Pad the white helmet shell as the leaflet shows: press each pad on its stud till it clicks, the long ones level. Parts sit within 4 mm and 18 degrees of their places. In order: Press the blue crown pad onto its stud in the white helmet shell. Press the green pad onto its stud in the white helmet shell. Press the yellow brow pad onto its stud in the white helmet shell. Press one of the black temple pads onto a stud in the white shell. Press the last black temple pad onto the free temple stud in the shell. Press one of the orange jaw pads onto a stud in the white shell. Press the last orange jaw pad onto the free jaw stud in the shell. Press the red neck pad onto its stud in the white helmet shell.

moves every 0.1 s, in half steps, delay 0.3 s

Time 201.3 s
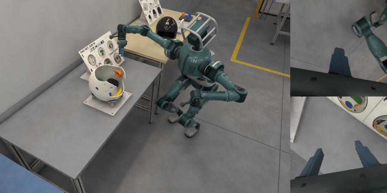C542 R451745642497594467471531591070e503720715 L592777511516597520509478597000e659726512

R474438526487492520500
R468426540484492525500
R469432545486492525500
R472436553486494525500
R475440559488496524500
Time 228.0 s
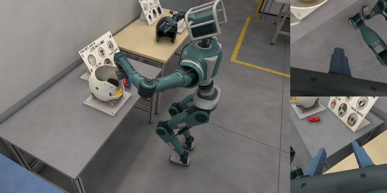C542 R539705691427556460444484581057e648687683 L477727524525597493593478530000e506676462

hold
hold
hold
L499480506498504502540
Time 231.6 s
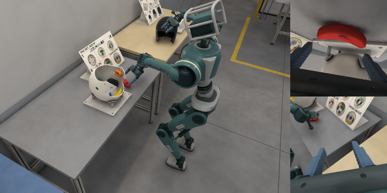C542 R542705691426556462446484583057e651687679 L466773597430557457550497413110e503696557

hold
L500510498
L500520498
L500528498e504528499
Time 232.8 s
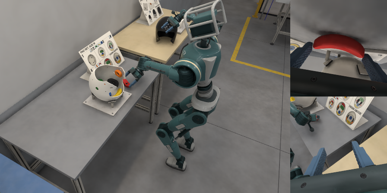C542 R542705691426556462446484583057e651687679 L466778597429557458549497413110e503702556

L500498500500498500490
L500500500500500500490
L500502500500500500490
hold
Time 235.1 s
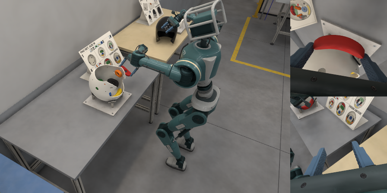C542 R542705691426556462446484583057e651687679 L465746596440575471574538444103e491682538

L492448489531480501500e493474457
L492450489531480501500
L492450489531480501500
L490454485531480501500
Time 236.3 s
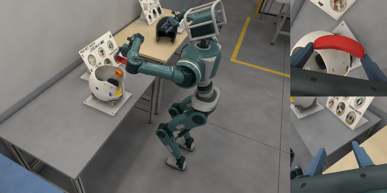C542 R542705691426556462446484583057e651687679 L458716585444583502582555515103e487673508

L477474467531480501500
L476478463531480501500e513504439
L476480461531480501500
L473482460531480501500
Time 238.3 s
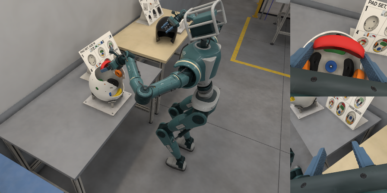C542 R542705691426556462446484583057e651687679 L436708549430562535547504588103e502686461

L472576517500500502500
L468582515
L464580518
L462570518
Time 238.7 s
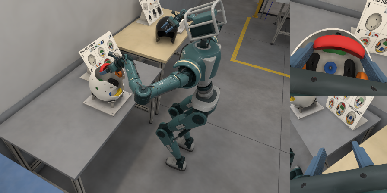C542 R542705691426556462446484583057e651687679 L434715551429562535547504588103e500689463

L464558518
L468546515
L470538515
L474528512
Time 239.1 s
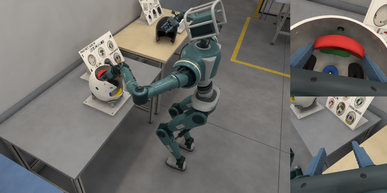C542 R542705691426556462446484583057e651687679 L426733555429561535547504588103e497694468

L478522512
L485512508
hold
hold
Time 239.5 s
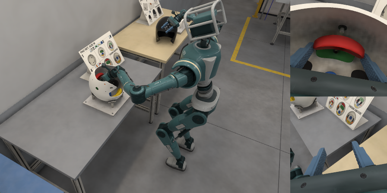C542 R542705691426556462446484583057e651687679 L419742558429561535547504588103e494698474

hold
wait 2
L496498501
L492496499498502498500
L490494502e495488507
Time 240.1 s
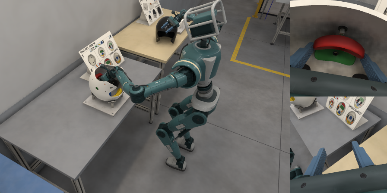C542 R542705691426556462446484583057e651687679 L418743559429561535547504588103e494699475

L490496504500500500500
L491498506
L490498504
L493496505
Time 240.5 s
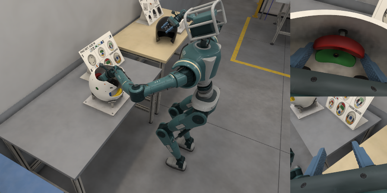C542 R542705691426556462446484583057e651687679 L416742560430562535548505588103e493698476

L493496505
L493494505
L492494503
hold
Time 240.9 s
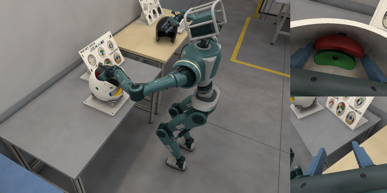C542 R542705691426556462446484583057e651687679 L414742561429562535547505588103e492697478

L496496501
hold
hold
L496496501500500500509
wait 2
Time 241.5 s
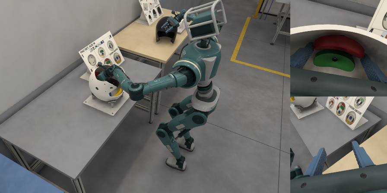C542 R542705691426556462446484583057e651687679 L413742561430562534547505588103e492697479

L496496501500500502514
hold
hold
hold
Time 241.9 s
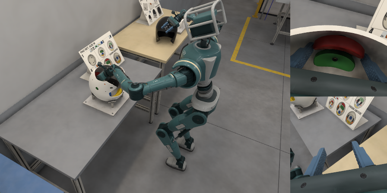C542 R542705691426556462446484583057e651687679 L413742561430563534547505588104e492697479

L507500495
L518502489
L526498486
L526494488
L524482488
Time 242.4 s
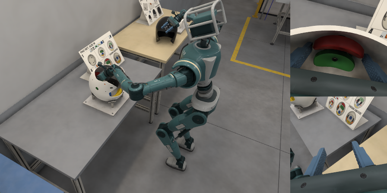C542 R542705691426556462446484583057e651687679 L414741561429562534547505588110e492697478

L522472488
L524464486
L530460485
L533454481
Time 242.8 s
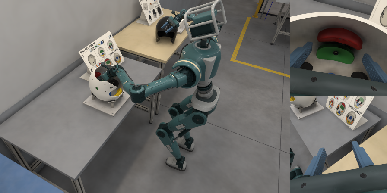C542 R542705691426556462446484583057e651687679 L419739558429562534547505588110e494697474

L535446478
L537438478e519474467
L539426480e518468471
L540418482
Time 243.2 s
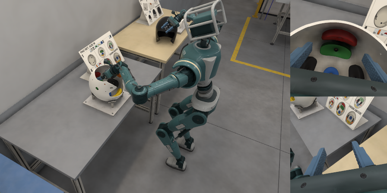C542 R542705691426556462446484583057e651687679 L426730554429562534547505588110e497694468

L536410484
L527406481
L519404477
L511410466
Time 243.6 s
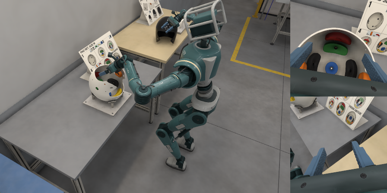C542 R542705691426556462446484583057e651687679 L434713550429562534547505588110e501688462

L510416460
L508436464
L508454472
L506476485
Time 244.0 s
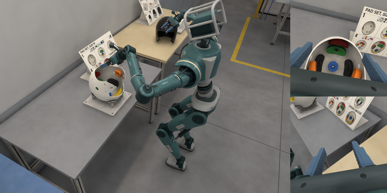C542 R542705691426556462446484583057e651687679 L438694544429562534547505588110e503683459

hold
hold
hold
hold
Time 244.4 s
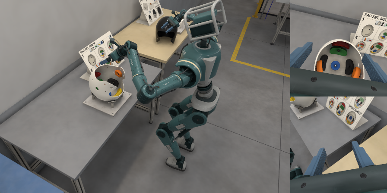C542 R542705691426556462446484583057e651687679 L440685539429562534547505588110e506681457

hold
hold
hold
hold
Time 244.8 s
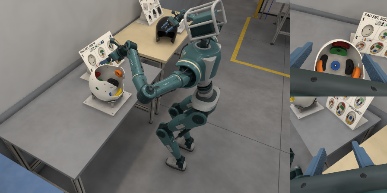C542 R542705691426556462446484583057e651687679 L440685539429562534547505588110e506681457

hold
hold
hold
hold
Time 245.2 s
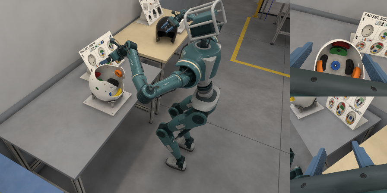C542 R542705691426556462446484583057e651687679 L440685539429562534547505588110e506681457

done
